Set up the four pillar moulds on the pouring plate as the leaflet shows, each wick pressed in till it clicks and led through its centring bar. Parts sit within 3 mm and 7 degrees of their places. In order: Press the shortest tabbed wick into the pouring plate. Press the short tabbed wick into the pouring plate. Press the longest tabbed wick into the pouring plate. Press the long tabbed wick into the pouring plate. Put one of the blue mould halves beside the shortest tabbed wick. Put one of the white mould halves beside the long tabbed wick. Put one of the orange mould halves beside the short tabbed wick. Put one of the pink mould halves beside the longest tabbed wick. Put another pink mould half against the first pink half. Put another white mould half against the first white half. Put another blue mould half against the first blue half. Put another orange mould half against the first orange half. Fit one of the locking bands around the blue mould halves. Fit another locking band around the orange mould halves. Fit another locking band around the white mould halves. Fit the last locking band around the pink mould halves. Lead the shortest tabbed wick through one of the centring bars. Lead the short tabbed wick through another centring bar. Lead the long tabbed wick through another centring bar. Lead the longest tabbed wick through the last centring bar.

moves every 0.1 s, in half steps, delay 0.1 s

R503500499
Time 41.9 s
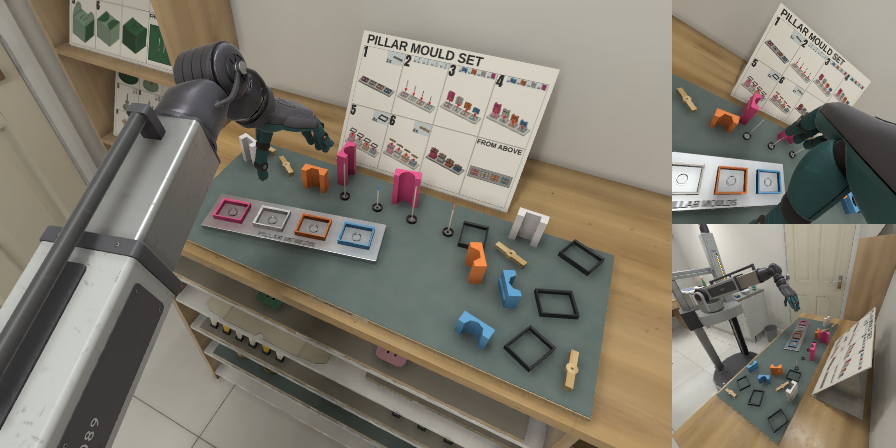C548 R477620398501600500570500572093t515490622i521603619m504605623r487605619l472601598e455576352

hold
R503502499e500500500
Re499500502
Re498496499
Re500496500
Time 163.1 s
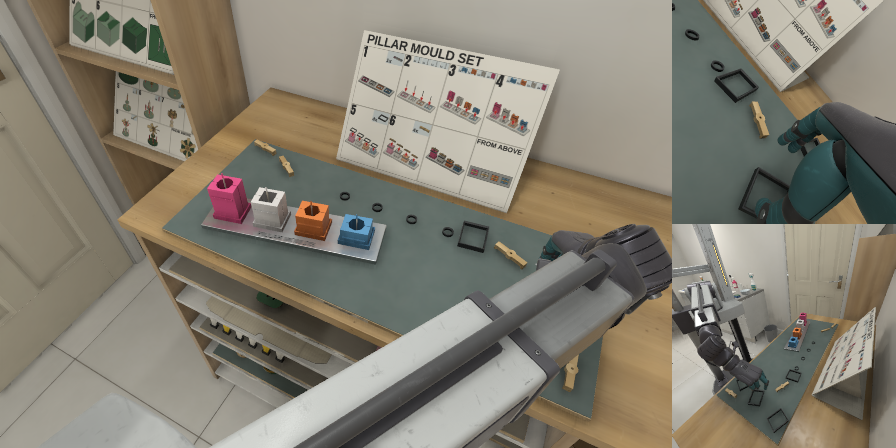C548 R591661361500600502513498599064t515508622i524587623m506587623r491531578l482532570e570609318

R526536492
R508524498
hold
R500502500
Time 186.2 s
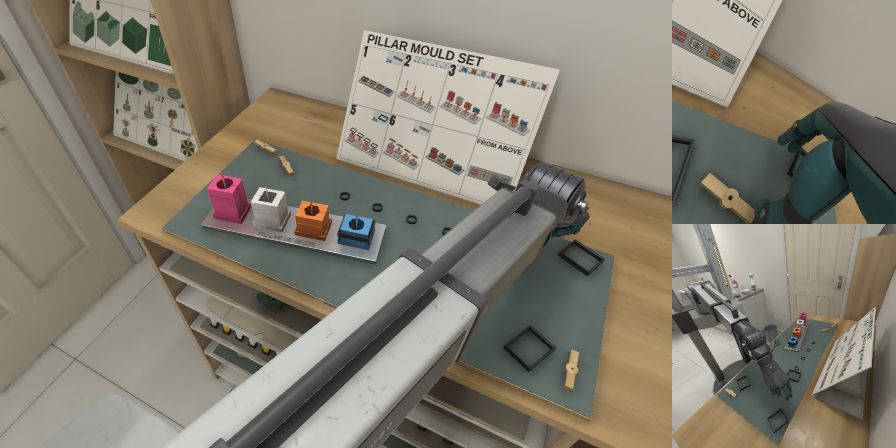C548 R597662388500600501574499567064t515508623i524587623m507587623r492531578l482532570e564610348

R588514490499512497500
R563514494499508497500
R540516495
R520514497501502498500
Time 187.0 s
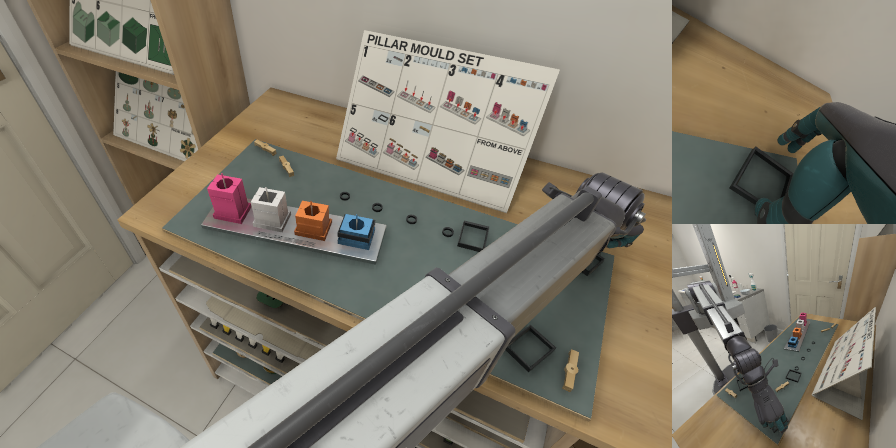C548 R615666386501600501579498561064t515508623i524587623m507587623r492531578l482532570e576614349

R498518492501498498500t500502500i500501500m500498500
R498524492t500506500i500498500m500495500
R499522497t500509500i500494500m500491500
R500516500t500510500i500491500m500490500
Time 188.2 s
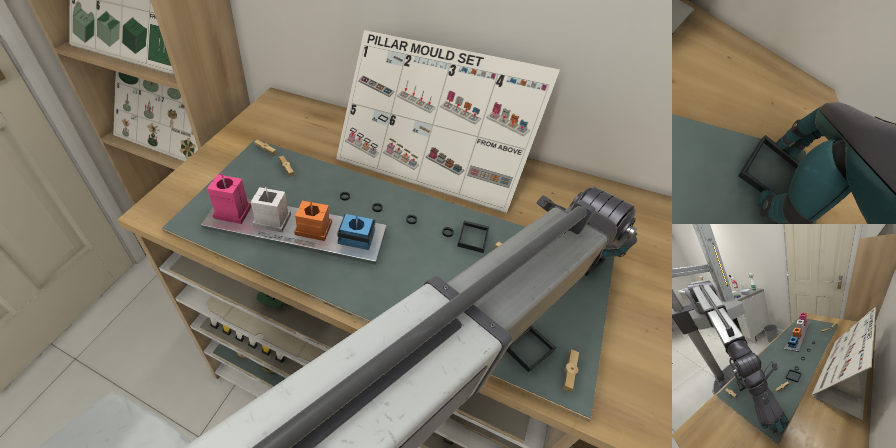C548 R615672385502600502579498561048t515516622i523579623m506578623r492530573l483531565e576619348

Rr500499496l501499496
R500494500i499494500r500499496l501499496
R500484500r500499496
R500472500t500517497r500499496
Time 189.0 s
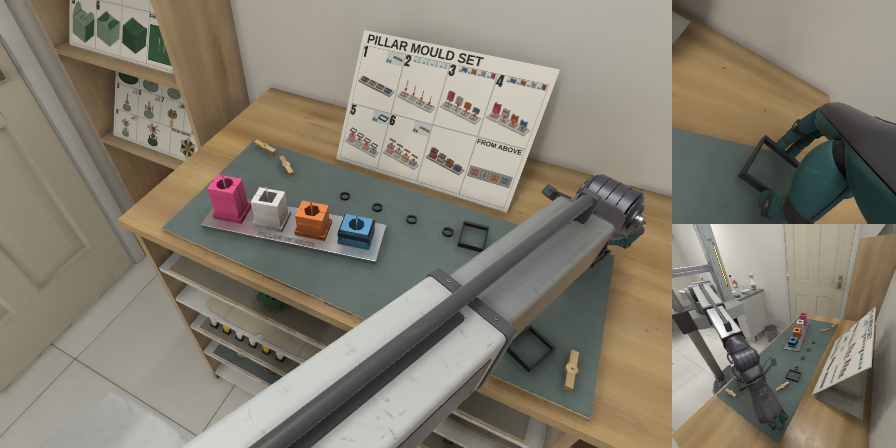C548 R615665385502600502579498561048t515516622i523579623m506578623r492528566l483530558e575612348

hold
hold
hold
R493480501500498500500
R477458503500496500500
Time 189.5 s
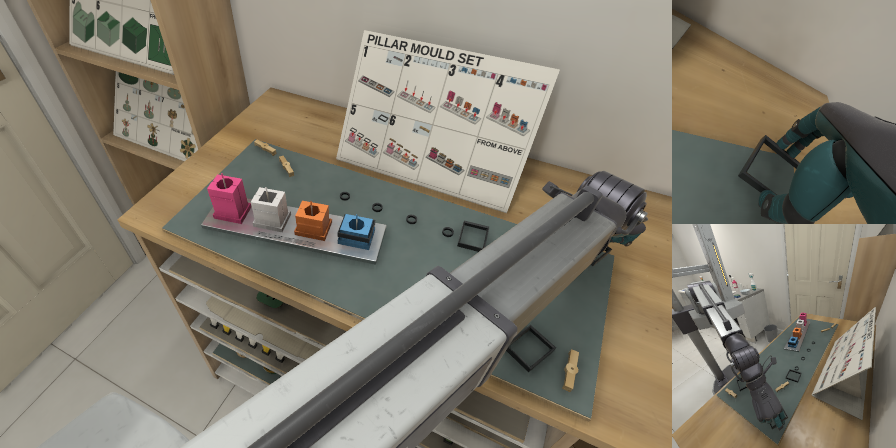C548 R614664385502600502579498561048t515516622i523579623m506578623r492528565l483531557e575611348

R439448509500488500500
R404454515500482500500
R379464519500478500500
R373476517499478502500
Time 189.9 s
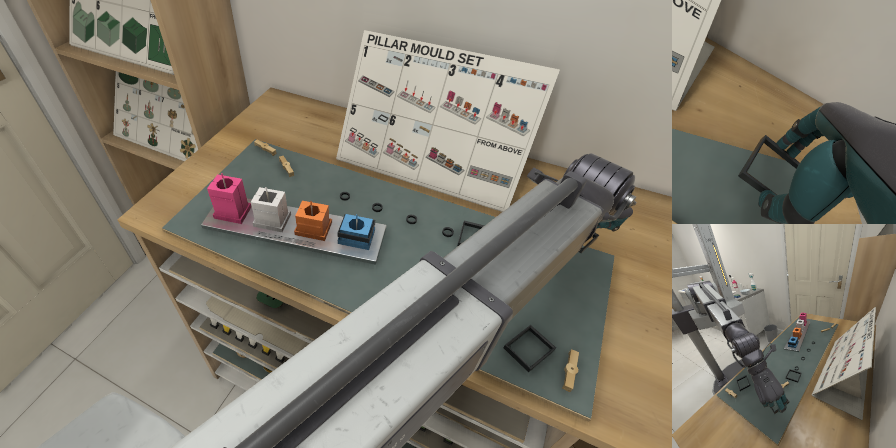C548 R600654387502600502573497568048t515516622i523579623m506578623r492528565l483531557e560603347

R369484520499476502500
R369486520501476503500
R369486520501478503500
R369484520499480502500
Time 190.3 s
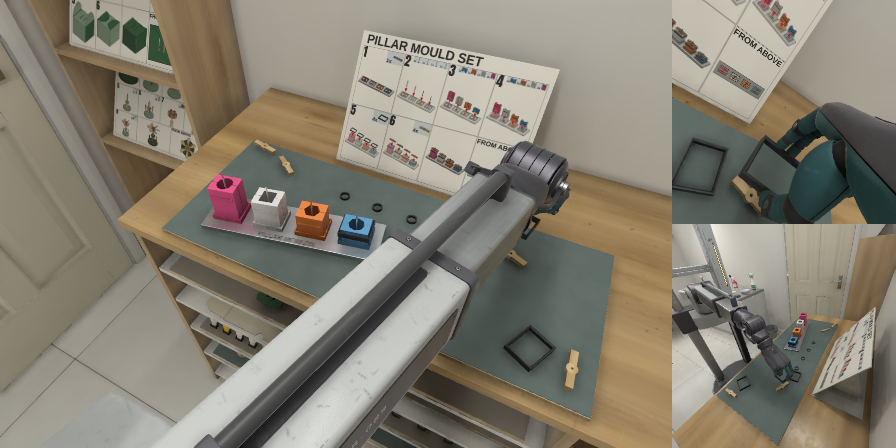C548 R573651391502600502561497579048t515516622i523579623m506578623r492528565l483531557e539600346

R368484522499480502500
R368486522499478502500t499517497r500501498
R371488521501480503500
R372486519501482503500
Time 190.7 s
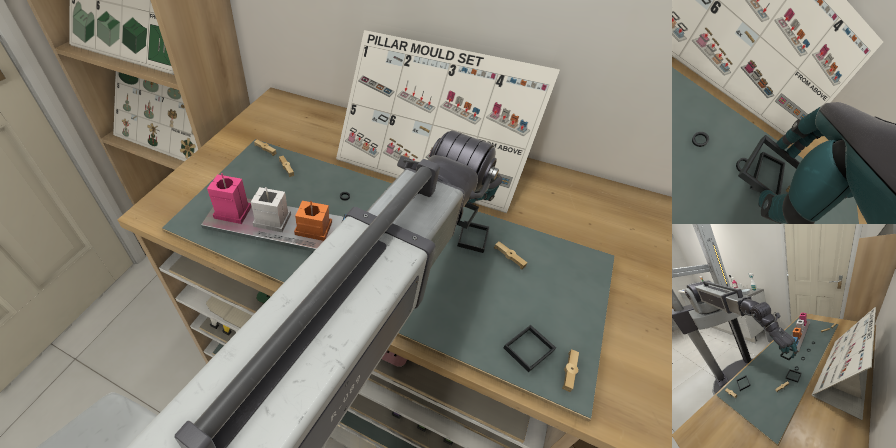C548 R545647395502600501548498587048t515516622i523579623m506578623r492528564l483531557e519597347

R369486520499482502500
R369486520499482502500
R369486520501482503500
R369488520501482503500
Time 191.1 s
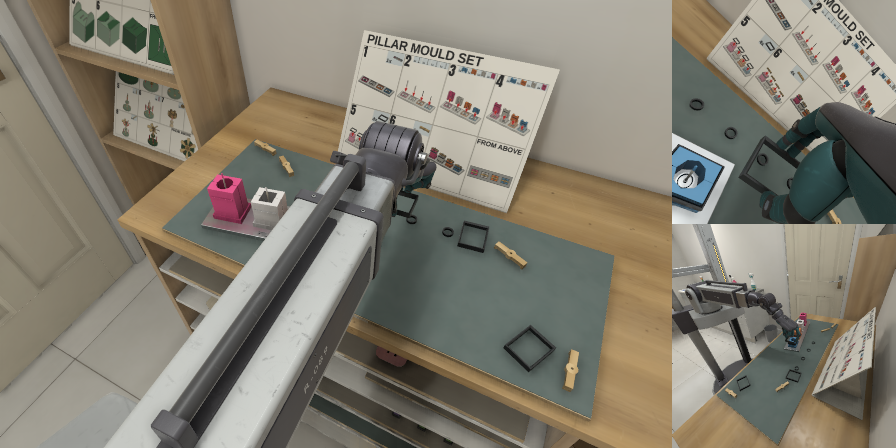C548 R518644399502600502537498593048t514516622i523578623m506578623r492529564l483531557e498594348

R371498521499484502500
R376508519499486502500
R402528515499488502500
R427542511501490503500
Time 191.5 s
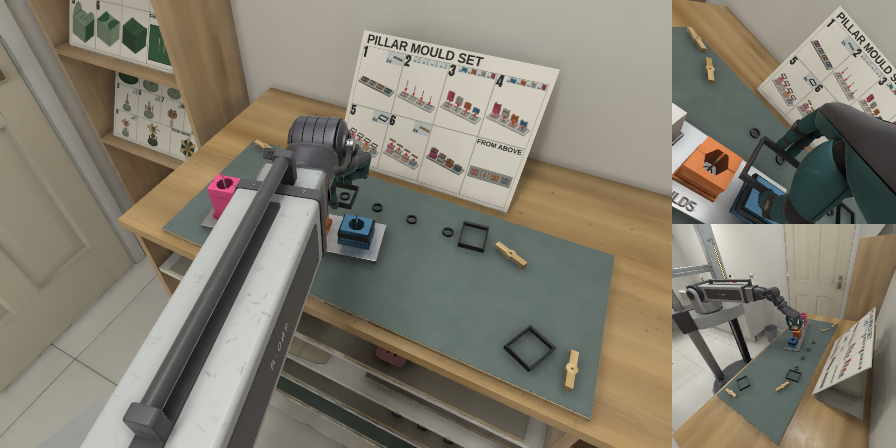C548 R491645403502600501527498596048t514516622i523578623m506578623r492529564l483531557e481595350

R459544507
R485536503
R497520501
hold
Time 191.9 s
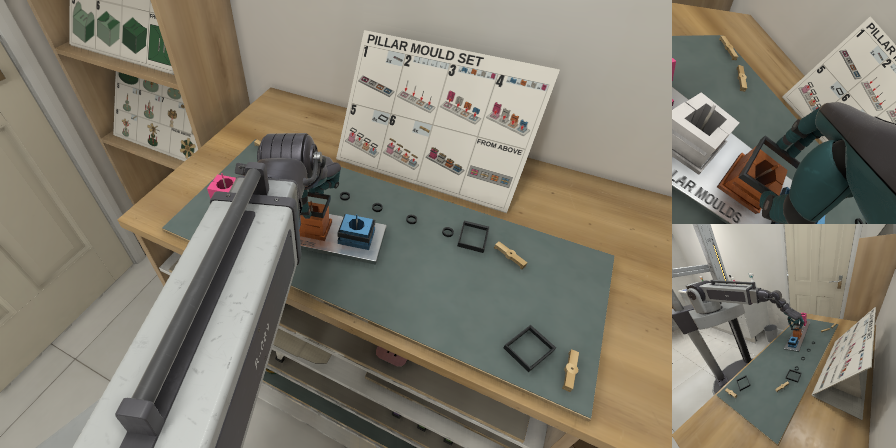C548 R483653404501600502524498597048t514516622i523578623m506578623r492529564l483531557e477601350

Rt502517497
hold
R503500502
R504504505500502500500
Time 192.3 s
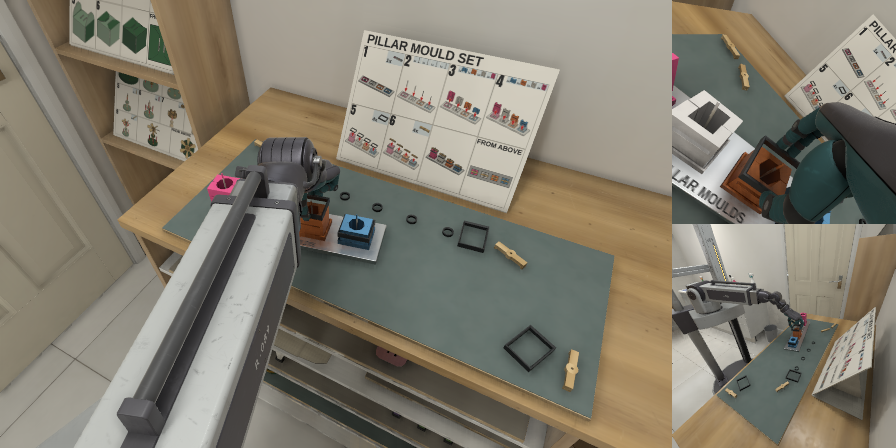C548 R483653404501600502524498597048t515516622i523578623m506578623r492529564l483531557e477601350

R505508507500506500500
R504508505
hold
R503502499
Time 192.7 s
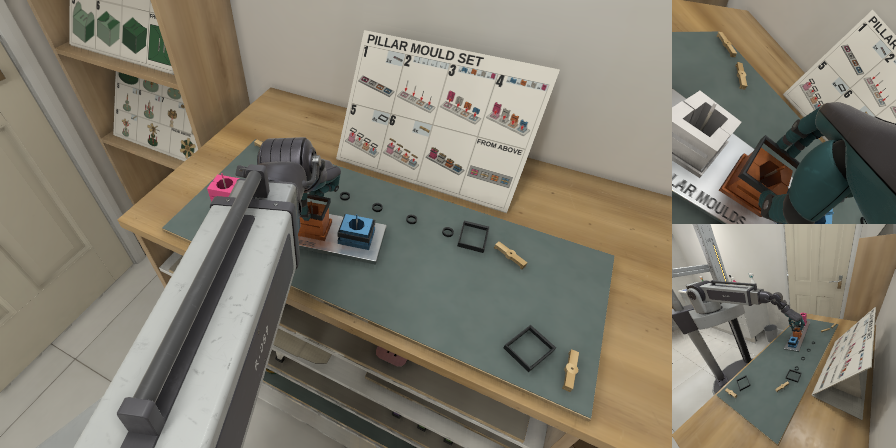C548 R484654405501600502527498596048t515516622i523578623m506578623r492529564l483531557e476602352

hold
hold
hold
R504502500500498500500
R504506500
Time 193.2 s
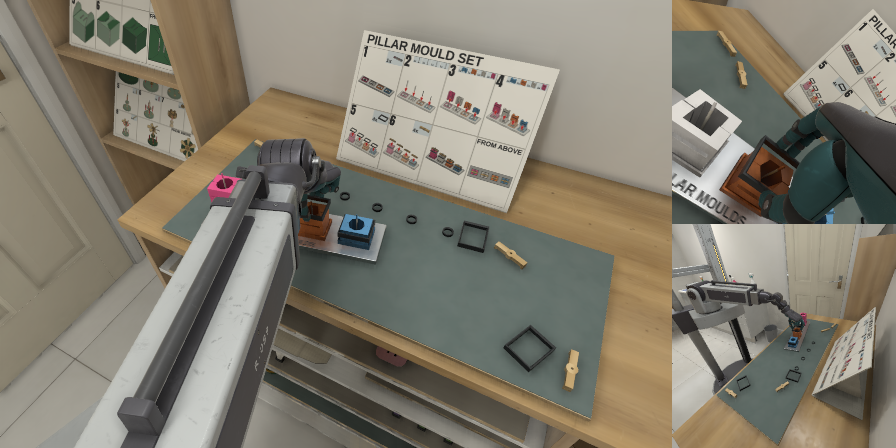C548 R484655405501600502526498597048t515516622i523578623m506578623r492529564l483531557e476603352

R503510499500498500500
R503512499
R503516499
R503520499
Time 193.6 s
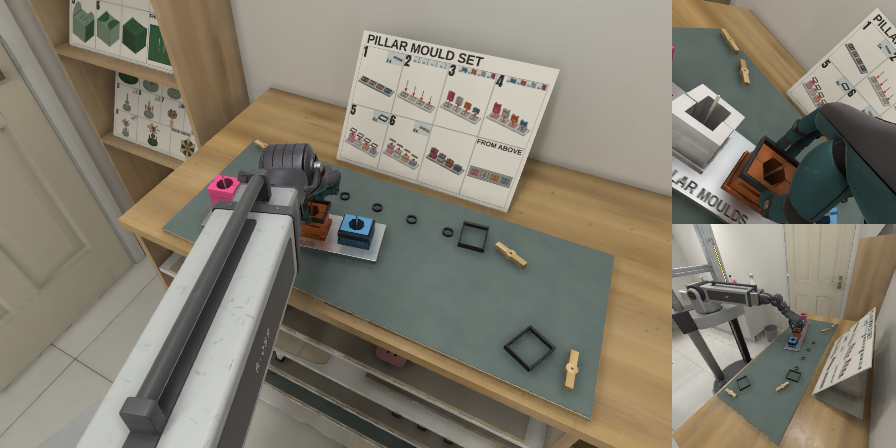C548 R484657405501600502525498597048t515516622i523578623m506578623r492529564l483531557e477605351

R503518499
R502514501
hold
hold
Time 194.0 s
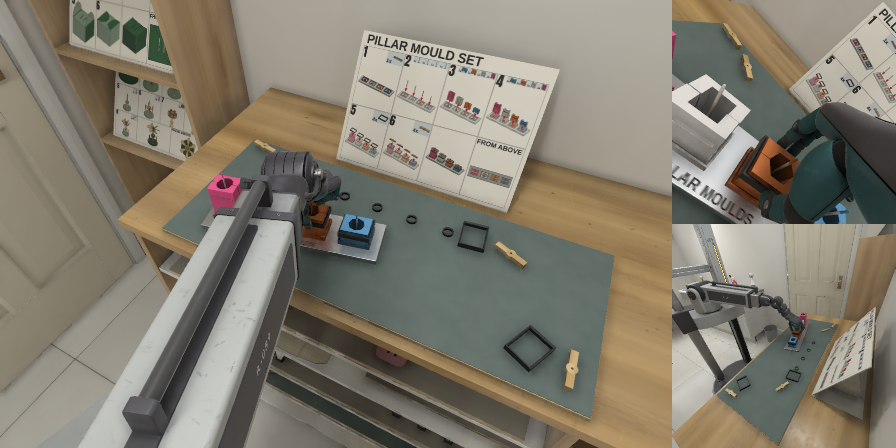C548 R484660405501600502525498597048t515516622i523578623m506578623r492529564l483531557e477607352

R503502499
hold
Rt500513498i500496500m500491499
Rt500504500i500499500m500497500r500500499
Rt500499500i500501500m500501500r500500501l501500500
Rr499500500l499500500
Rt500499500i500501500m500501500r500500499l499500500
Ri500501500m500501500r500500499l500500501
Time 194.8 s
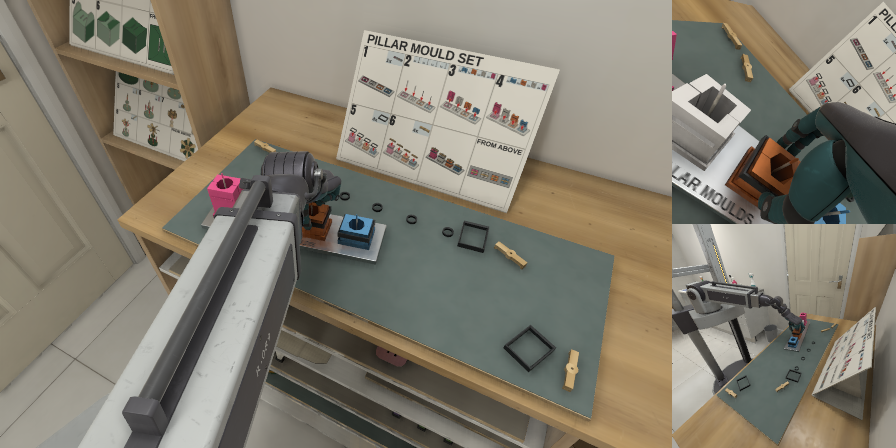C548 R484660405501600502525498597052t515514622i523580623m506580623r492528564l482531556e477607352

Rt500497500i500503500m500503500l501500500
Rt500494500i500506500m500506500r500500503l501500504
Rt500496500i500505500r500499505l500500504
Rr499502509l500500507
R503496499r499501506l500501509
